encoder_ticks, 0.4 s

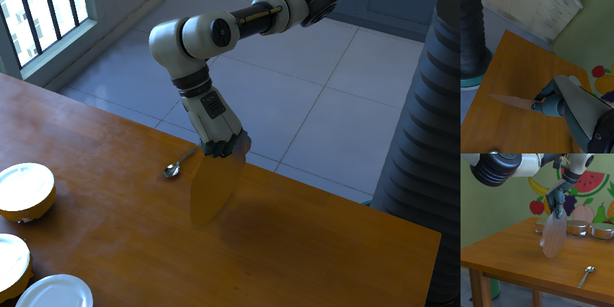R joints 29 38 72 64 -100 -75, 456 -438 184, -8 -11 -99, 33 94 -13, 0, tips 14 42 126, 16 54 126, 7 44 66, -10 42 59, -22 40 53. Torso joints 444. Camera 1053 -134 858, -63 -30 -71, -44 90 2
2377,2481,2866,2771,910,1197,0,14,42,126,16,54,126,7,44,66,-10,42,59,-22,40,53,444

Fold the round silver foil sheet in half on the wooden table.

2414,2464,2833,2742,879,1156,0,15,52,123,18,43,123,7,44,67,-10,42,58,-21,40,53,444
